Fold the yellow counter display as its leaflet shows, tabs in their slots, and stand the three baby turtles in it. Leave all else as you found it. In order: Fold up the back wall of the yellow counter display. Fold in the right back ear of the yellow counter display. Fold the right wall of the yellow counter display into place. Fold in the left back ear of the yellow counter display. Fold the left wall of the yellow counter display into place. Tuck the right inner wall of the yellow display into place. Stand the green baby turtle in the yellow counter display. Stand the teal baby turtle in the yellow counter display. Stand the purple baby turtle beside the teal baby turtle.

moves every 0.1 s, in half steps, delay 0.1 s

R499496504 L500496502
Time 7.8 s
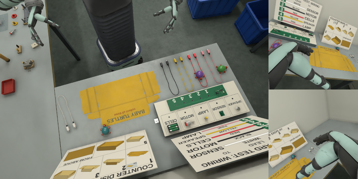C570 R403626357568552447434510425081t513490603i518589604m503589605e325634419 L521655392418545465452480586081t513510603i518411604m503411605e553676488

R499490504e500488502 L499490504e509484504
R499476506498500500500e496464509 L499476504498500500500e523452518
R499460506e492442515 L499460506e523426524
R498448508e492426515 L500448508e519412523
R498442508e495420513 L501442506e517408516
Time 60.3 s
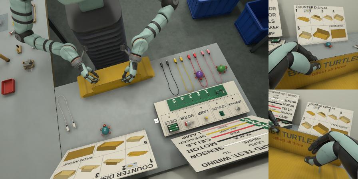C570 R434695337564575484516466407015t512526605i518552606m503554605e335670394 L473692333434567466465514593000t514466603i518459605m504458605e537659429

R488488484484470514500t500504499i500497500m500498500
R488488484484468514500t502516493i500490496m500494498
R488488482484468512500t500499500i500499500m500499500
R488488482484470512500t501509496i500493497m500496498
R488488482484470512500t499493503i500504501m500501501
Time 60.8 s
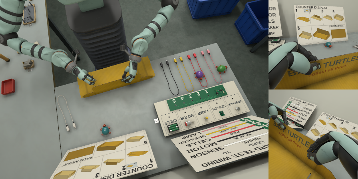C570 R431692332558580489546456423000t513535602i518545604m503549604e327655379 L473692333434567466465514593000t514466603i518459605m504458605e537659429

R488488482484470514500t500502500i500498499m500499500
R488488484484470514500t502511496i499493497m500497499
R488488484486470513500t500496501i500503501m500501501
R488488484484470514500t500493502i500505502
R490488485484470514500
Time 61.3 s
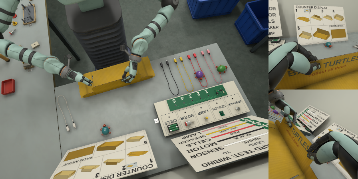C570 R427689328551586491571453448000t513535603i518546604m503548604e324639367 L473692333434567466465514593000t514466603i518459605m504458605e537659429

R490486485485468515500
R488486484484468514500
R488488484484470512500
R490488485486470513500
R490488485485470515500
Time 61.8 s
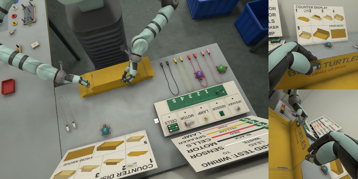C570 R424687324542590490587457478007t513530604i518549605m503549605e327622357 L473692332434567466465514593000t514466603i518459605m504458605e537659429

R490488485484470514500
R490488485484470514500
R490488485484470514500
R490490483483470510500
R492496479482474503500
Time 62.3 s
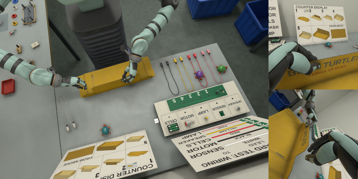C570 R420684319534593486594467511007t513530604i518549605m503549605e333610351 L473692332434567466465514593000t514466603i518459605m504458605e537659429

R495510476484484489500
R499522473486494475500
R502526471489502466500
R503528474492508464500
R505528476494510463500
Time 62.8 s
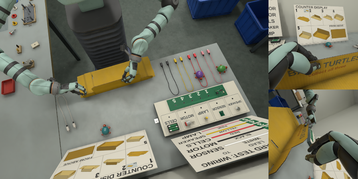C570 R420688312552583478585453525007t513530604i518549605m503549605e332622353 L473692332434567466465514593000t514466603i518459605m504458605e537659429

R504532478493510465500
R502546486496508478500
R502562494
R502566501
R499558502
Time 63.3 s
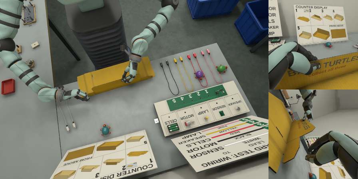C570 R421701308566570472575438522007t513530604i518549605m503549605e338643359 L473692332434567466465514593000t514466603i518459605m504458605e537659429

R486534513
R474510524
R474498532502498501500
R479496538506496502500
R486498542508494502500
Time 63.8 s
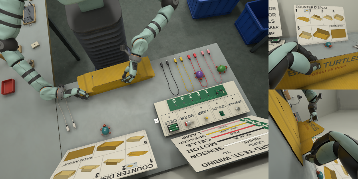C570 R417707314566571473575438522007t513530604i518549605m503549605e337647363 L473692333434567466465514593000t514466603i518459605m504458605e537659429

R494496544510490503500
R504494543512490503500
R513496543512490503500
R522496540512490503500
R530496534510492503500
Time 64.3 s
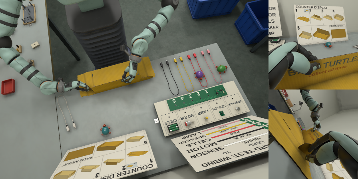C570 R417707326565575485576438522007t513530604i518549605m503549605e331644364 L473692332434567466465513593000t514466603i518458605m504458605e537659429

R536496527510492503500
R540496522512490503500
R544500515508492502500 L498516501501500498500
R546502507503496503500
R542498499m501502501
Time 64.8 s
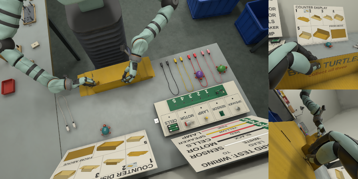C570 R427707332564577496575438522006t513530604i518549605m503549605e336644361 L473692332434567465466514593000t515466603i518458605m504458605e537659429

R535498493502500501500
R530498490m500501500
R524498490m500499500
R517498490
R508494494
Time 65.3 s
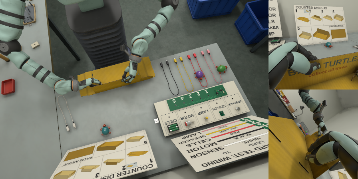C570 R436707330564577497576438522007t513529604i518549605m504549605e343645358 L473692332434567465466514593000t515466603i518458605m504458605e536659429

R486482504
R466468515
R458450515
R455440510
R446452520499500498500
